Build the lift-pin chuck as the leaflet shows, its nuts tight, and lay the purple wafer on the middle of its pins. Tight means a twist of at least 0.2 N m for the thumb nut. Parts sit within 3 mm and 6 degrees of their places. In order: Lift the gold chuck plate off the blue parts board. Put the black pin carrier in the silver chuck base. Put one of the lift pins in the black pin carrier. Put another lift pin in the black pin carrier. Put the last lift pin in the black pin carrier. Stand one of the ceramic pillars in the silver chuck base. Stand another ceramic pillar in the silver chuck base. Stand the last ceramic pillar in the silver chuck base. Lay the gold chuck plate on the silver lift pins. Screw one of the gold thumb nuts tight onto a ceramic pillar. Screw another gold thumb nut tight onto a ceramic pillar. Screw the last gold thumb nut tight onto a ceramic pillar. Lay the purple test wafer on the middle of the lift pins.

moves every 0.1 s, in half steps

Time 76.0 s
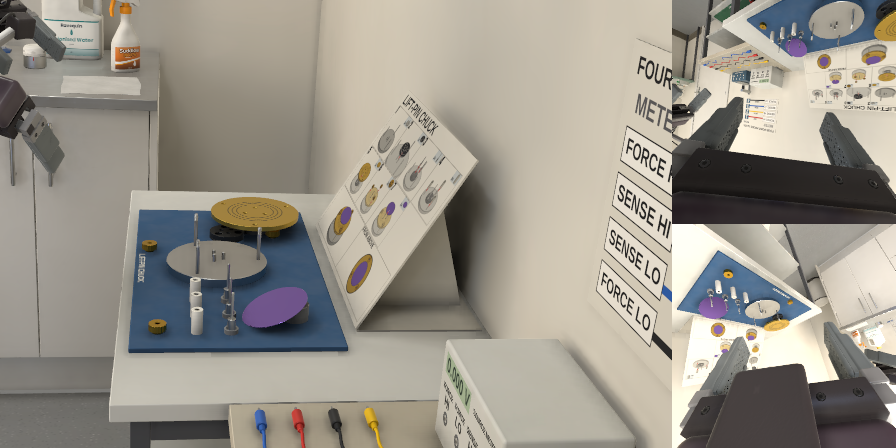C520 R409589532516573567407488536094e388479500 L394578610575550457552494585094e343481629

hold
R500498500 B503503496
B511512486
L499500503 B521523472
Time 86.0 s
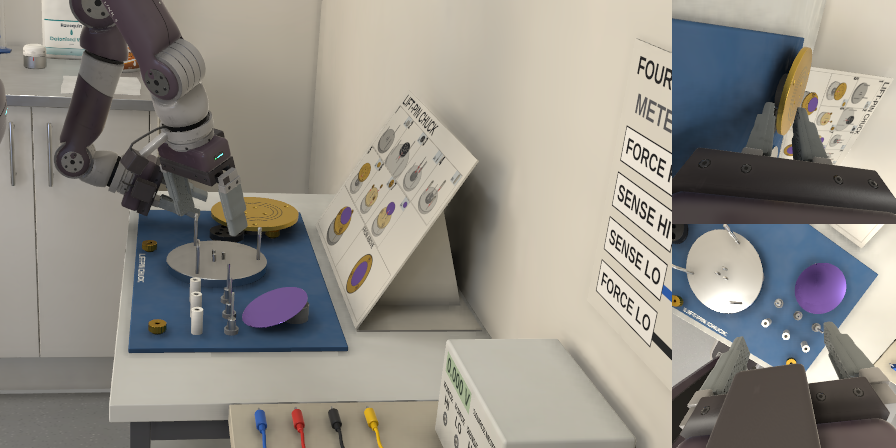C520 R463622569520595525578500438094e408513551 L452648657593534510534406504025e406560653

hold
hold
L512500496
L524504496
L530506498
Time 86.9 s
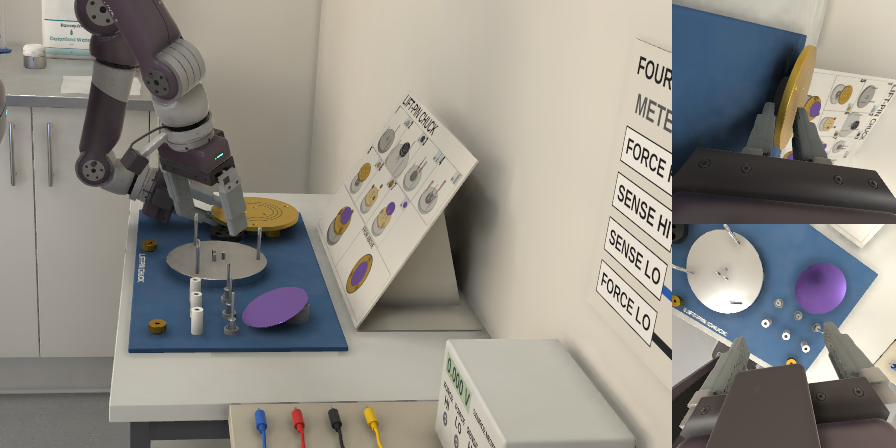C520 R463622569520595525578500438094e408513551 L462651657594534510534406504025e409562652

hold
L497498499
L497498499500500500475
hold
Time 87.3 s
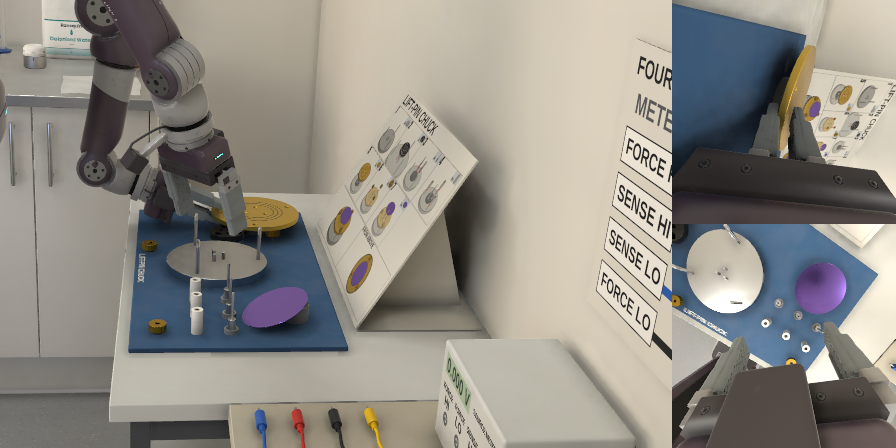C520 R463622569520595525578500438094e408513551 L462651657594534510534406504015e409563652

hold
hold
L498498501499500498500
L500484500502500492500
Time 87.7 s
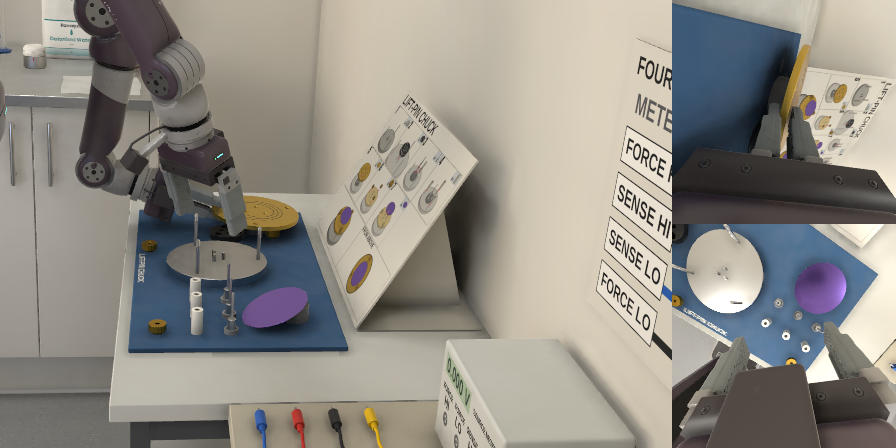C520 R463622569520595525578500438094e409513551 L462649657595530510529404504013e409563652

L498470501503500486500
L497462499501500484500
L491460508501498487500
L491446526501494484500
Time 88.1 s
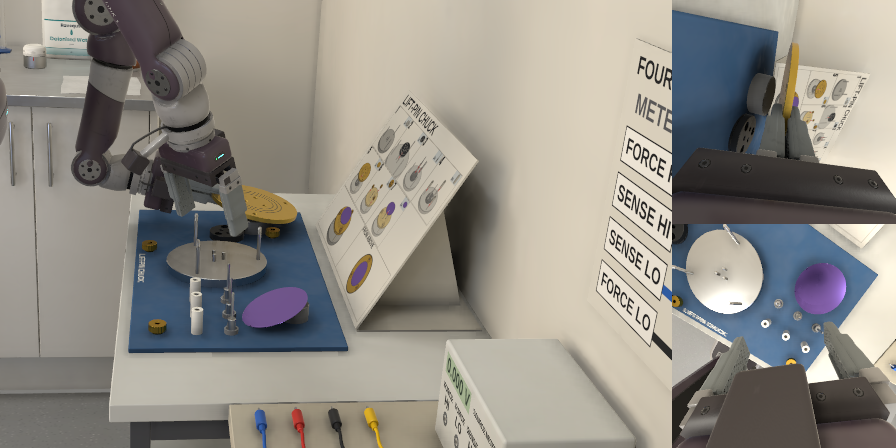C520 R463622569520595525578500438094e408513551 L461641659597519511519402502008e407562652

L482446551503490483500
L471456578503486483500
L467466596503482483500
L466470602504480481500
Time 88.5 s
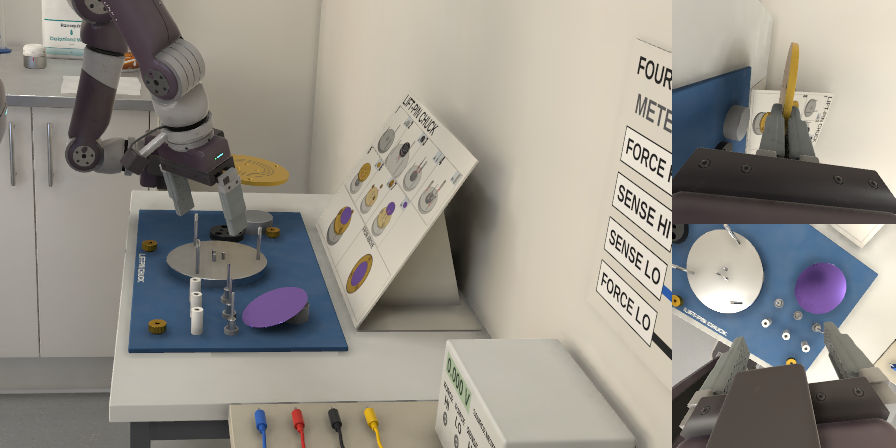C520 R463622569520595525578500438094e408513551 L455633676597509522508400502008e403560663

L469472592503482483500
L474476571504484488500
L482482544503490491500
L491490518
